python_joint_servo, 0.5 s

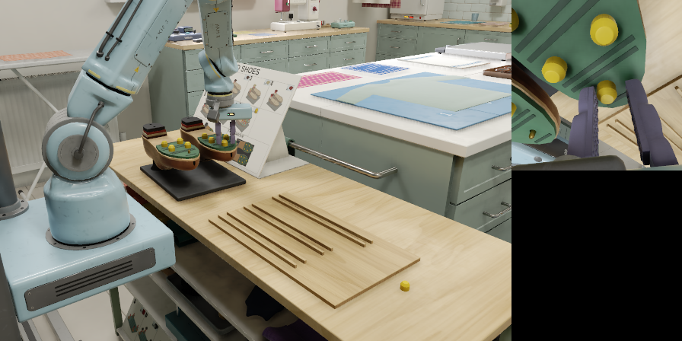R joints 17 32 46 125 -49 44 -17, 443 126 892, 0 0 -100, 87 -50 0, 23. Torso joints 481. Base. Camera -160 -842 1258, 55 75 -37, 80 -59 -1
arm.servo_j([0.299, 0.565, 0.795, 2.174, -0.863, 0.771, -0.288])
arm.gripper.move(0.023)
torso.move(0.481)
base.move(0.000, 0.000, 0.000)

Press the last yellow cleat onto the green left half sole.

arm.servo_j([0.346, 0.524, 0.837, 2.168, -0.822, 0.817, -0.356])
